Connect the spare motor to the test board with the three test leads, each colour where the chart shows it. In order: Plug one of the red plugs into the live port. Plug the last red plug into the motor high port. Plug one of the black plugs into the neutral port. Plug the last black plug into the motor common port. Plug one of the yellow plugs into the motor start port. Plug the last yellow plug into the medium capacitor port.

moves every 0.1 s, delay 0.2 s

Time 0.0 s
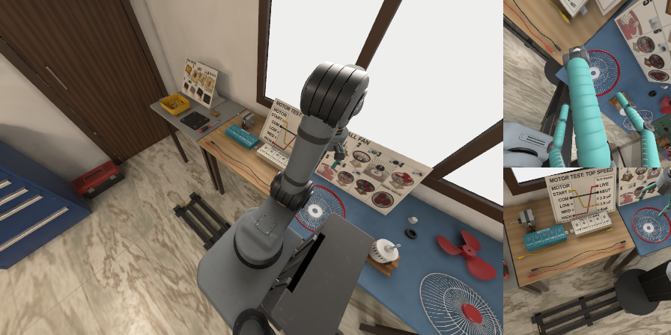C553 R567641361500600500565500576128e535539320 E451553

hold
B503500500
B510500500
B520500500
B530500500
B540499499
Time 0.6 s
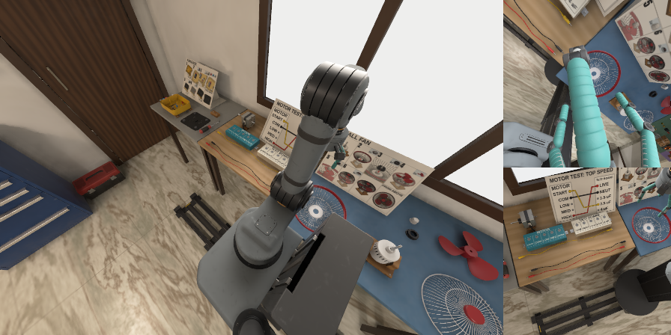C553 R567641361500600501565500576128e534539321 E451553

B548499499
B554500499
B559500500
B564499500
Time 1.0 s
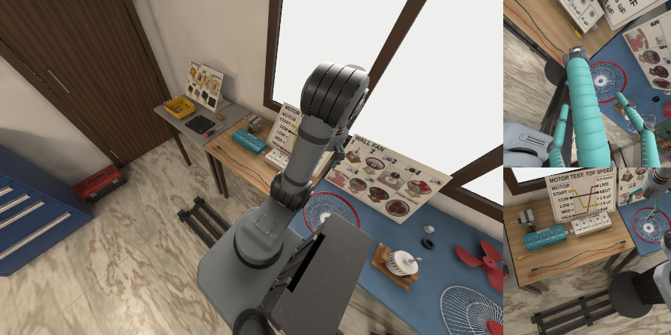C553 R567641361500600500565500576128e534539320 E451553

B567499499
B568500499
B567500499
B565499500
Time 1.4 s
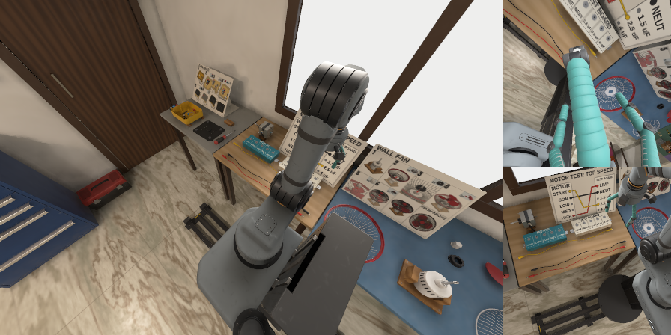C553 R567641361500600500565500576128e535539320 E451553

B562500500
B557500499
B551499499
B543500500
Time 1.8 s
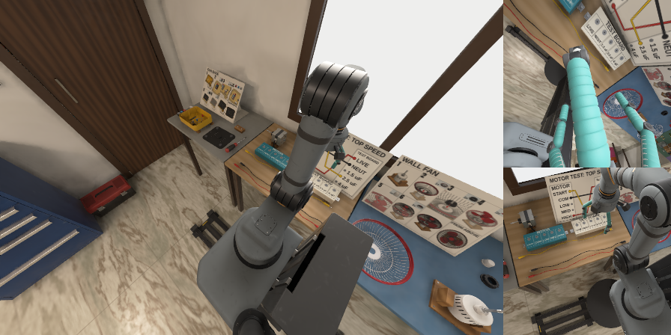C553 R567641361500600500565500576128e537539318 E451553

B535500500
B526500499
B516500499
B507500500
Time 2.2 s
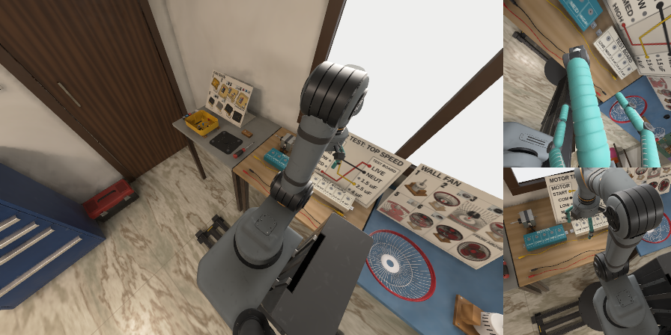C553 R567641361500600500565500576128e535539320 E451553

hold
hold
hold
hold
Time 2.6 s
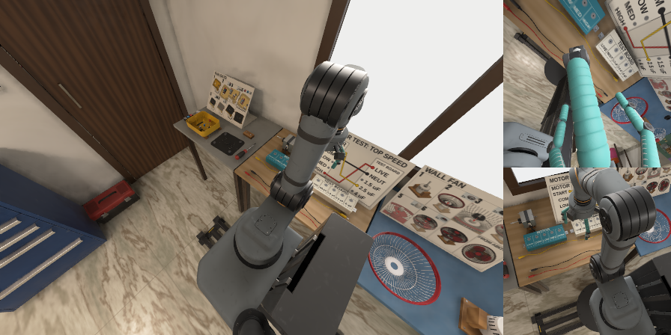C553 R567641361500600500565500576128e535539321 E451553

E498500
E481501
E452502
E422504
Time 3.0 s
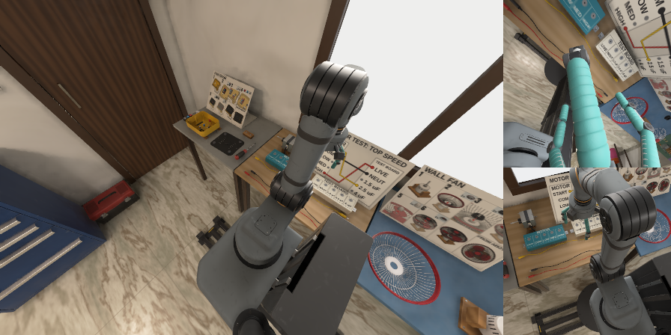C553 R565641362500600500564500577128e533539321 E450553

E405505
E410505
E435503
hold
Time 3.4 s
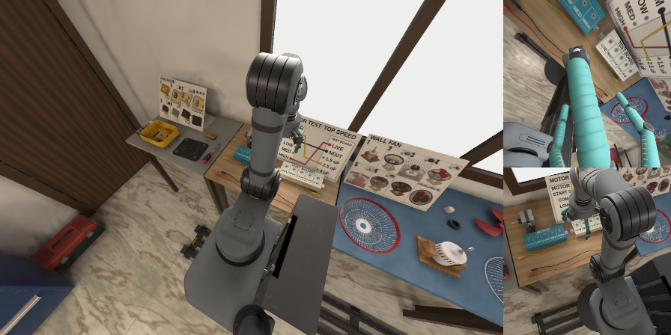C554 R523641376500600500538500593128e505539327 E433554

hold
hold
hold
hold
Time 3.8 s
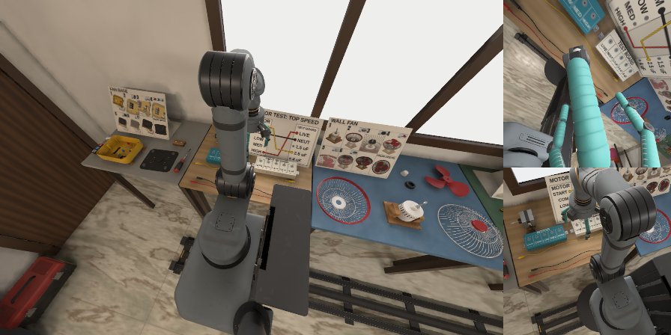C554 R498640378500600500521500598128e488539327 E423554

hold
R504504499500501498460
R509509497500502496460
R514514495500503493460
R518518494501504491500
R519519494501504491500
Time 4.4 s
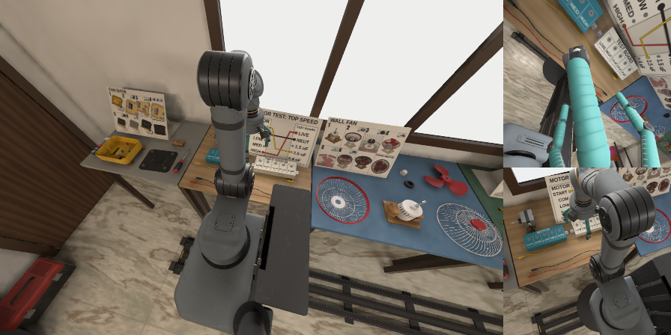C554 R500643377504600500523499597128e488539328 E423554

R518518494500504491500
R518518494500505490460
R518518493501505490460
R517518493501504490460
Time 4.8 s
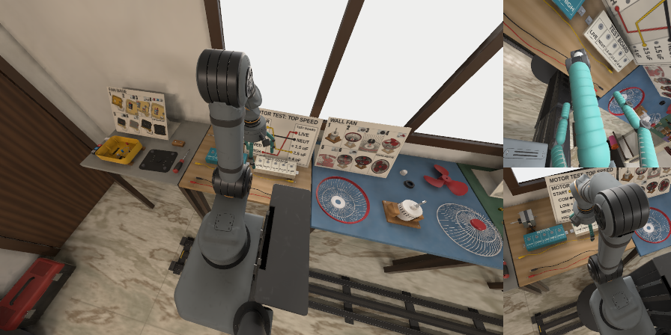C554 R508651374517599500529495596111e486540332 E423554

R517518493500504490460
R518518494500504490460
R518518494500505490460
R518518493501505490462e497511526
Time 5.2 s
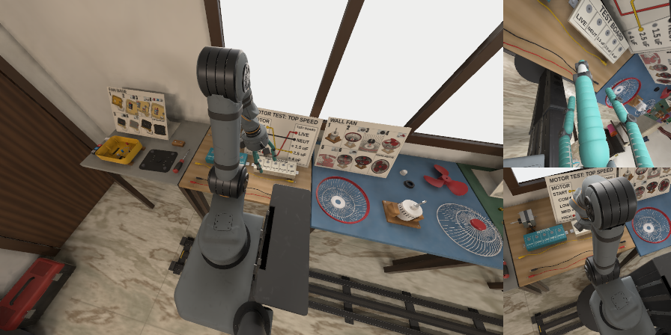C554 R516660371531595499534490593075e486542340 E423554

R518518493501504490500e496513525
R514515493500503492500
R511510496500502494500
R507505499
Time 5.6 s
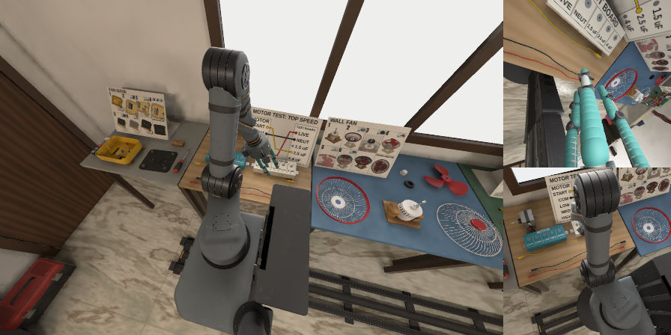C554 R523667369542591498538485591043e485546349 E423554

hold
R500499500501500499500
hold
hold
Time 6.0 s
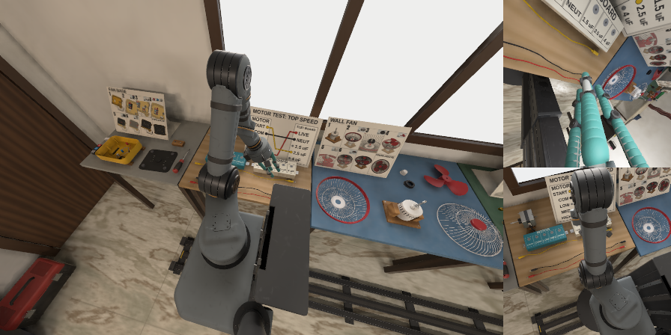C554 R526670368546589497539483590033e486548353 E423554

R503503497500501498500
R506507494500502497500
R510512491500503495500
R514515488500504493500e503520514
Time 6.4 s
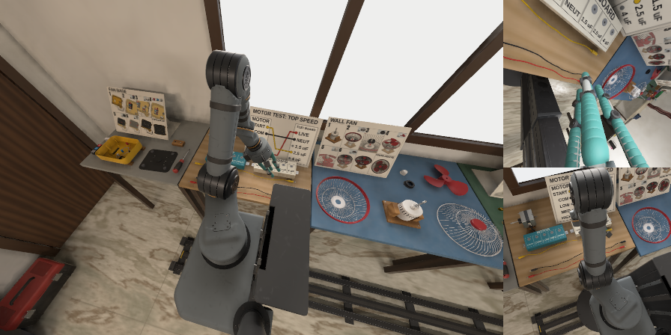C554 R526670367548588497540481590033e485549354 E423554

R516517487500504492500
R515516486500504491500e505525512
R515515486501503491500
R516515485501503491500
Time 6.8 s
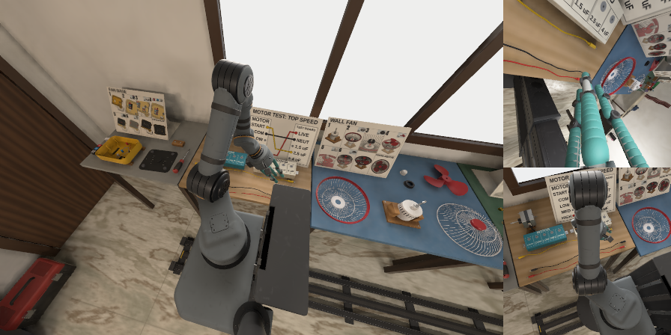C554 R533677362556583494543477587033e489560361 E423554

R515516485500504492500
R514518486500504492500
R514518486500504492500
R513517486501504492500
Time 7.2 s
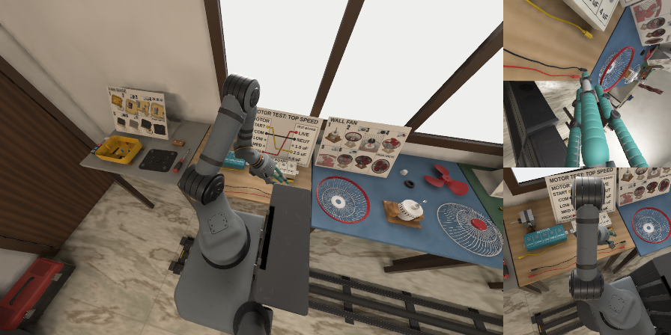C554 R539683356564576492544472585033e492568365 E423554

R513516485501504492500
R513515485500504492500
R510512487500503494500
R507509491500502495500
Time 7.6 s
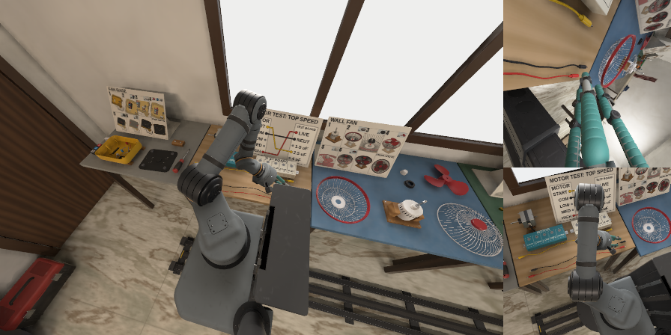C554 R545691349573567488546465582033e500586370 E423554

hold
R501501499
hold
hold
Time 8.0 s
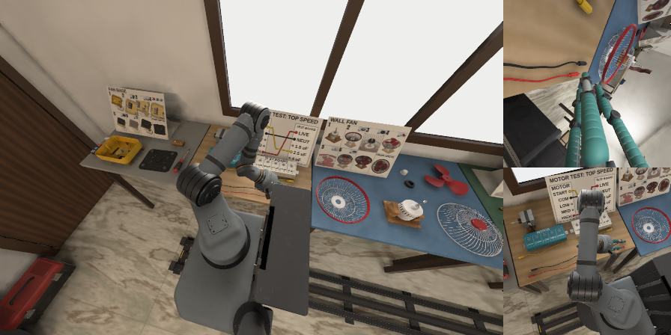C554 R548695346577562486546462581033e501592370 E423554

hold
hold
R501500500
hold
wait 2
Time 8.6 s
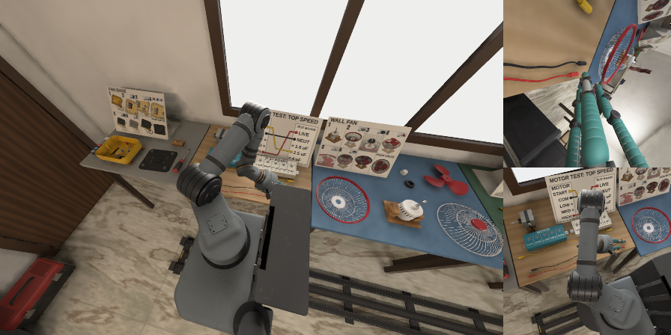C554 R548695346577563486546462581033e502592370 E423554

R502503499500500499500
R504507498500501498500
R506511497500502497500
R507514496500502496500
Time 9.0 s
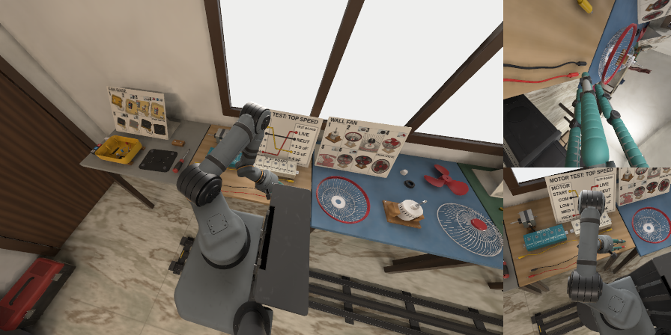C554 R549696346577562486545462581033e502593370 E423554

R507515495500501495500
R506514495500501495500
R505511497500501496500
R504509498500501498500
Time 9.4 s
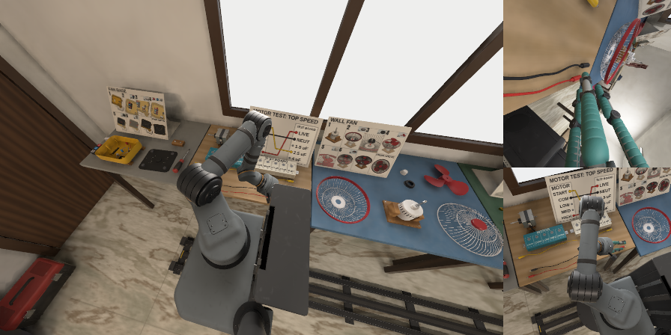C554 R552702344581556483545459579033e504605371 E423554

hold
R501501499
R500500500500500500500
hold
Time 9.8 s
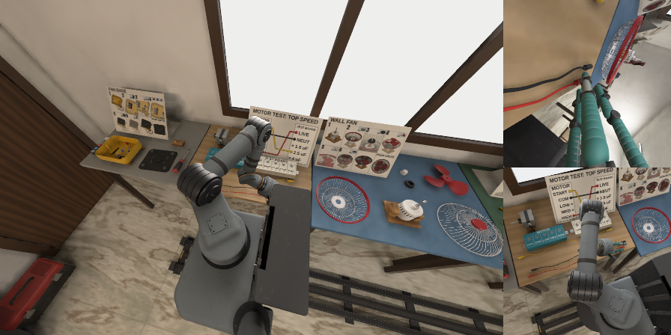C554 R553705343582554483545458579033e505609371 E423554

hold
R500503500500500500490
R500505499
R500506500
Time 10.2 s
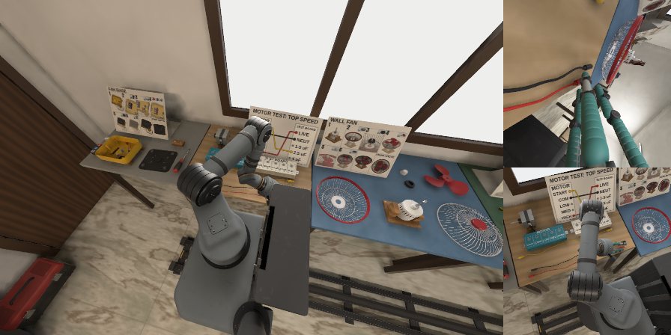C554 R553705343582554482545458579032e505609371 E423554

R500506500500501500500
R500506500
R500506500
R500504501
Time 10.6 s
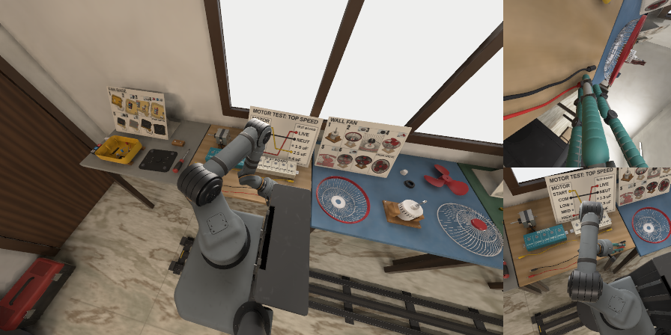C554 R553708343582554482545458579023e504612372 E423554

R500505501
R500505501500500501490
R500505501500500501490
R500504501500500501479
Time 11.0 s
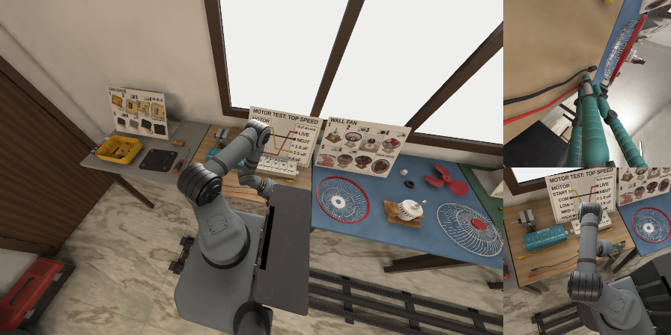C554 R554708343583553481545457578021e504613372 E423554

hold
hold
hold
hold
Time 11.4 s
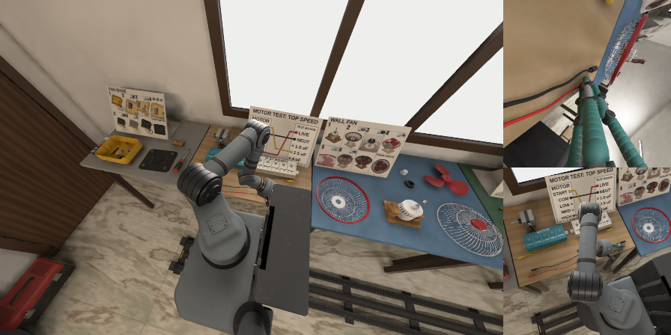C554 R553708343582553481546458578015e504613372 E423554

hold
R500498501501499503500
R500492502501499505500
R500485502501500507500
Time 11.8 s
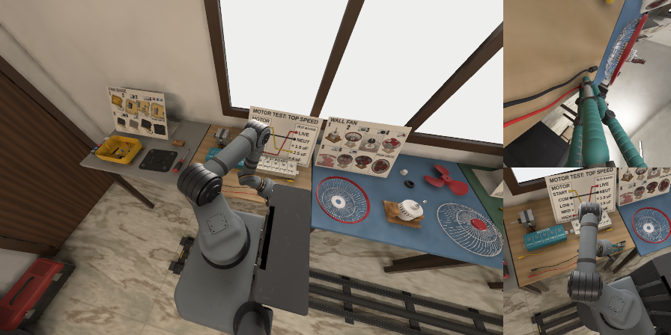C554 R553708343582554481546458578015e504613372 E423554

R499482503502500509500
R498482506503500511500
R497483508503500512500
R495483510502500512500
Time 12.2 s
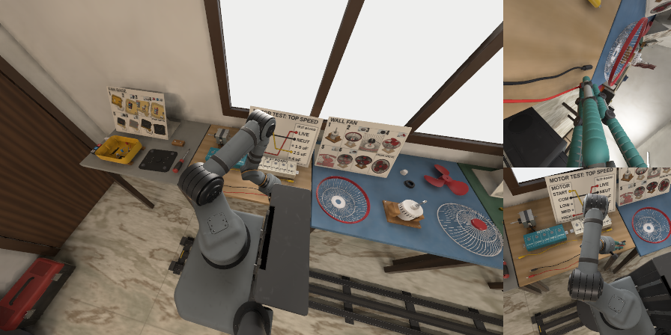C554 R553701345574566484551462577015e508595369 E423554

R494483511502500512500e496456483
R493485513503500513500
R492486514503500513500e495464482
R491489516503500513500
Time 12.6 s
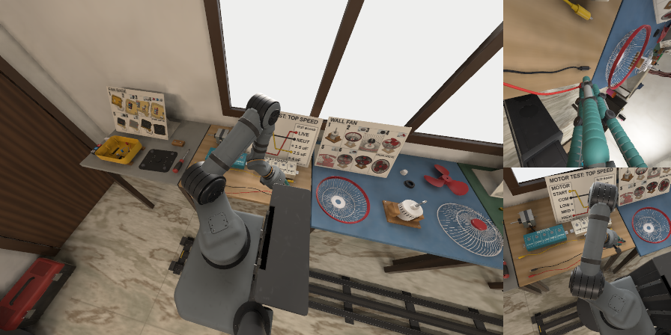C554 R550694350561578487557469576015e508577362 E423554

R490491518503500513500
R491494516502500511500
R494496513502500508500
R497498508
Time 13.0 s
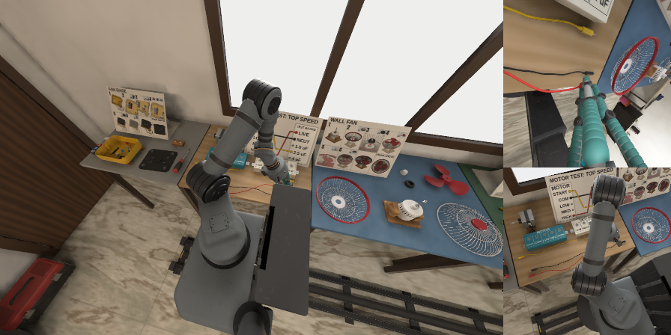C554 R546689356545588489562477575015e507566358 E423554

hold
hold
hold
R499497504501500503500
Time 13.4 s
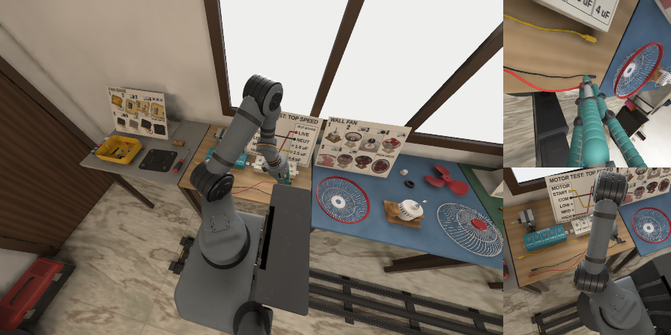C554 R545689358542590491563478575015e507564358 E423554

R497495509501500506500
R494493515502500510500
R493491520503500512500
R493492520503499512500
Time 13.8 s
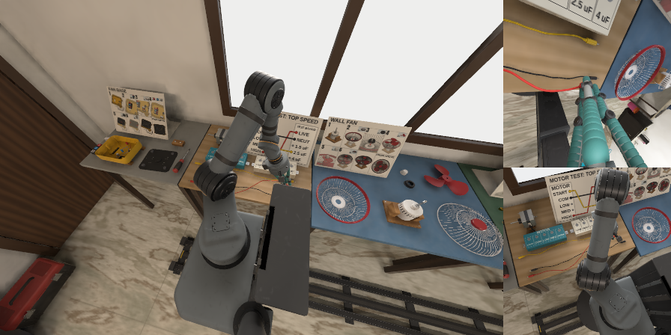C554 R544687361537592491564481574015e508562358 E423554

R494495517503499511500
R494496515503500510500
R492496515503500510500
R492497515502499510500
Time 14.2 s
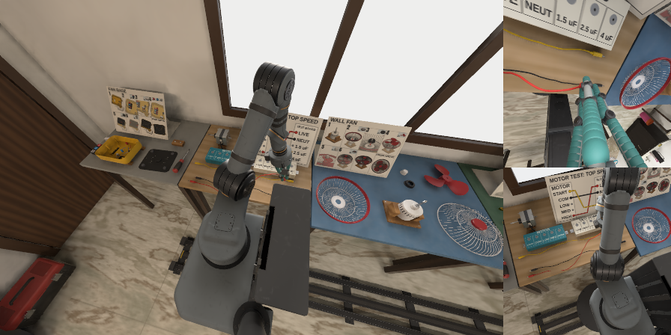C554 R541684369522597495566489574015e513557358 E423554

R491498515502499511500
R489498518503500513500
R488498521504500514500
R487499522504500515500e513507502
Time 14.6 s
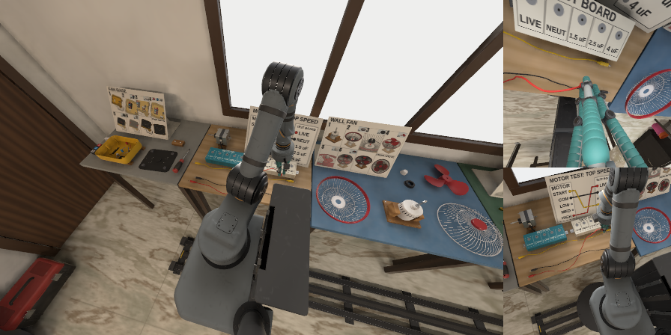C554 R537682376508600497567497574015e519555356 E423554

R487499523504500515500
R486499523504500514500
R487500522504499514500e511513507
R487500521504500514500
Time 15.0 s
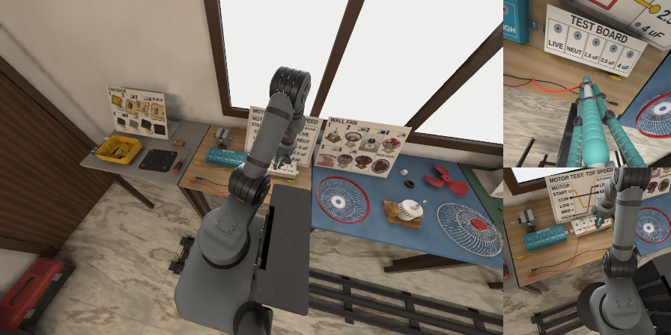C554 R531682386485599502567508574015e526559357 E423554

R486501521504500513500
R486501521503500512500e508516510
R486503520503500511500
R485506521503500510500e503520513
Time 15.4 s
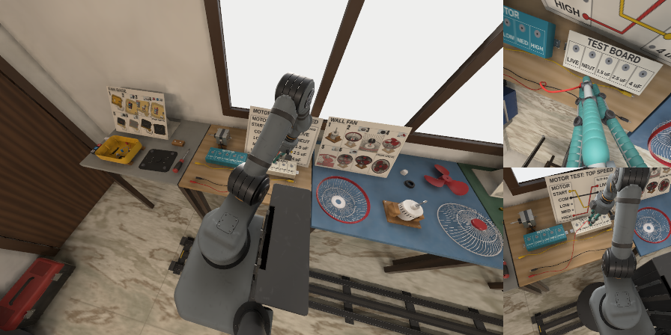C554 R526682394469595506564516575015e529564360 E423554

R486509522503500509500
R486512522502500509500
R488513520502501508500
R491511515502501507500
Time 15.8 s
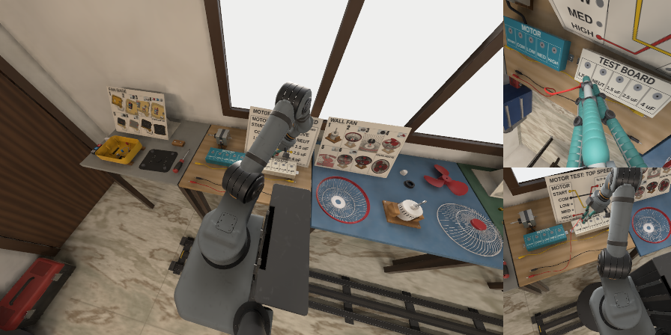C554 R519686405453588509560524576015e531576368 E423554

R494507509502500504500
R497503505
hold
hold
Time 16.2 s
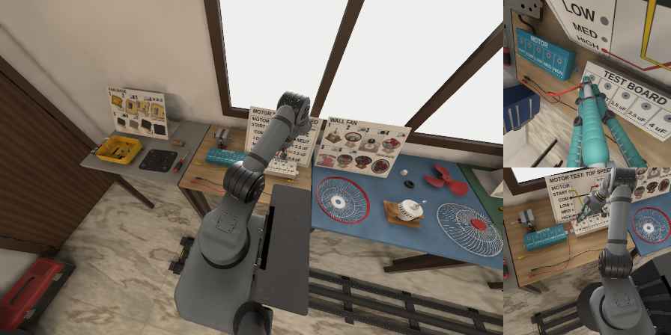C554 R516689409447584511559527576014e533582370 E423554

hold
R500501499500500501500
R499503499
R500504500
R500505500
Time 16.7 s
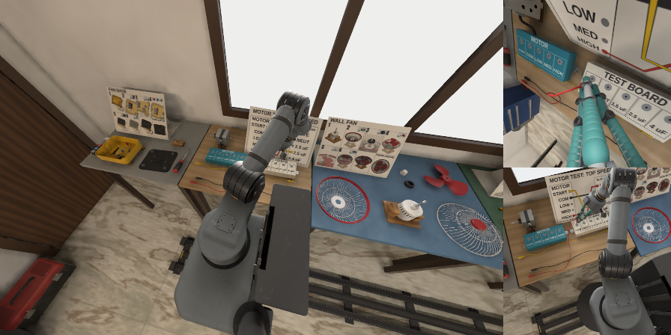C554 R516689409447584511559527576015e533583371 E423554

R500505500
R499505499
R499504499
R499503499
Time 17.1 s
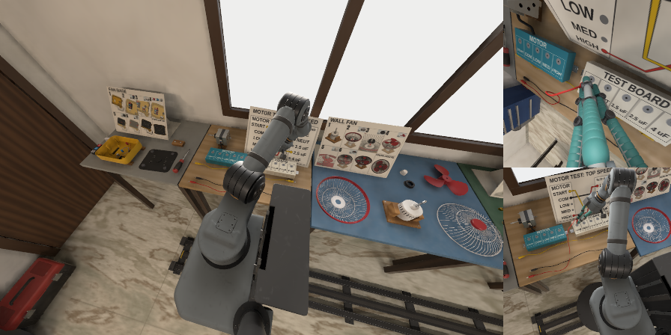C554 R516692409447584511559527576015e533585371 E423554

hold
R500501500
hold
hold
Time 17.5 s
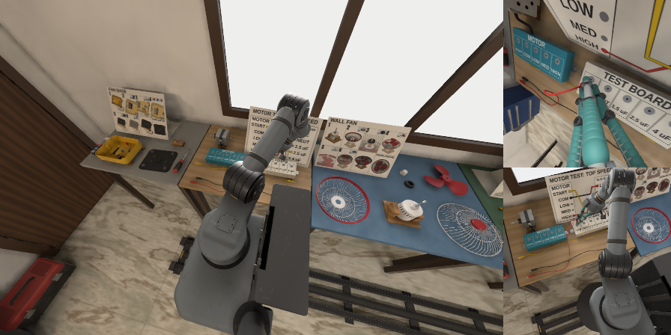C554 R515693409447584511559527576015e533585371 E423554

R500501500
R500502500
R500503501
R500503500
R499502500
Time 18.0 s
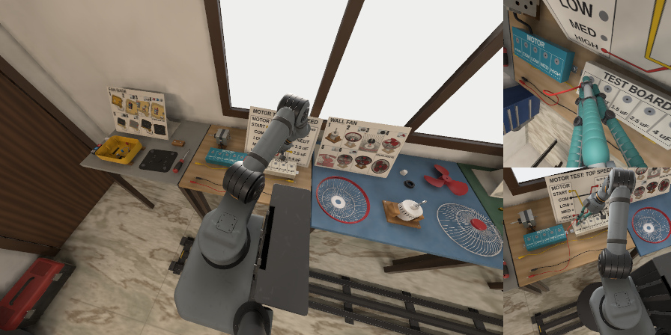C554 R515693409447584511559527576015e533585371 E423554

R499502500
R500503501
R500504501
hold
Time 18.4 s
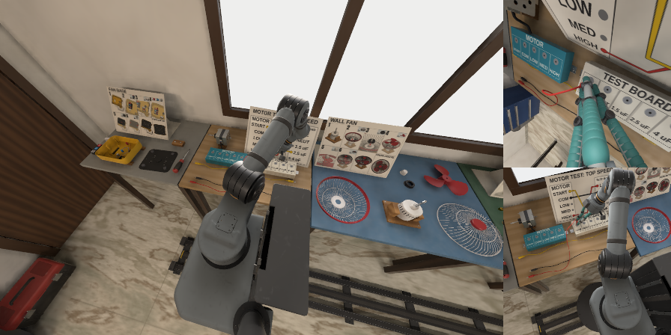C554 R515694409447584511559527576015e533586372 E423554

hold
hold
hold
R500502500
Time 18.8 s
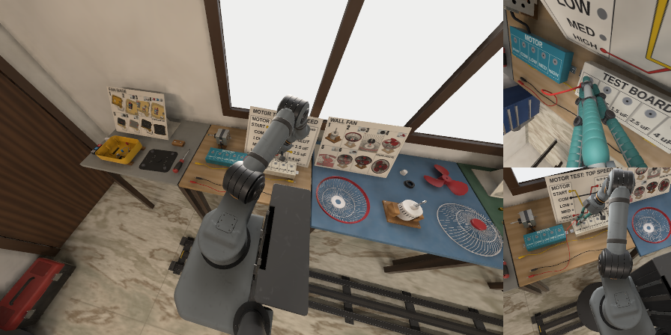C554 R515695409447584511559527576015e534587372 E423554

R500504499
R500505500
R500505500
R500506500
R500507500
